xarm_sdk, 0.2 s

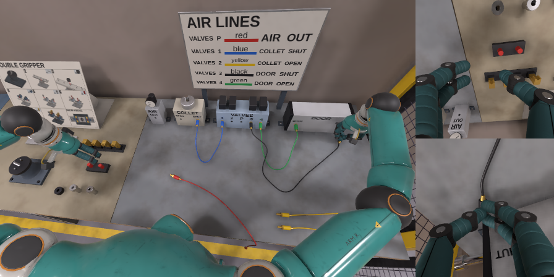R 577 -588 36, 18 -5 -98, 34 94 2, 0, tips 0 -6 145, 12 3 146, -12 3 146. L 348 321 165, 10 -1 -99, 16 99 1, 40, tips 0 29 145, 12 -28 147, -12 -28 146. Base. Camera 106 -171 732, 51 14 -85, 13 -99 -8
right.set_servo_cartesian([577.4, -587.8, 36.3, 179.1, 10.6, 159.7])
right.set_gripper_position(0)
right.move_thumb(0.0, -6.5, 144.9)
right.move_index(11.5, 3.1, 145.8)
right.move_middle(-11.5, 3.1, 146.3)
left.set_servo_cartesian([348.2, 320.6, 165.0, 179.7, 5.8, 170.6])
left.set_gripper_position(268)
left.move_thumb(0.0, 29.0, 145.2)
left.move_index(11.5, -27.9, 146.6)
left.move_middle(-11.5, -27.9, 146.5)
base.move(0.0, 0.0, 0.0)

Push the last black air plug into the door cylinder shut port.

right.set_servo_cartesian([577.5, -589.1, 35.3, 179.3, 9.0, 160.8])
right.move_thumb(0.0, -7.4, 144.9)
right.move_index(11.5, 4.1, 145.8)
right.move_middle(-11.5, 4.1, 146.3)
left.set_servo_cartesian([348.0, 320.6, 164.0, 179.7, 5.9, 170.6])
left.move_thumb(0.0, 29.1, 145.2)
left.move_index(11.5, -28.4, 146.5)
left.move_middle(-11.5, -27.6, 146.4)
base.move(-0.1, 0.0, 0.0)
